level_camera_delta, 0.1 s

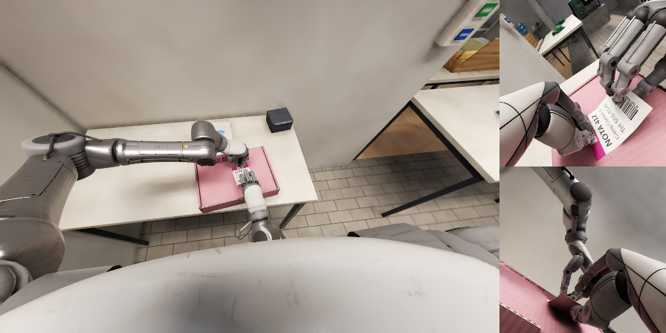R -21 607 298, -20 55 81, -13 -84 53, 21, tips 15 32 135, 25 69 136, 7 70 136, -11 70 131. L -45 627 387, 0 100 0, -97 0 -25, 0, tips 18 -44 133, 25 -56 135, 6 -54 135, -11 -56 131. Base. Camera 723, 0 86 51, 100 0 0

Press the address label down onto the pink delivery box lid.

R500500500500500500501t500499500i500500500m500500500r500500500 L503501486500500500500t500498499i500502499m500501500r500500500 B500500500
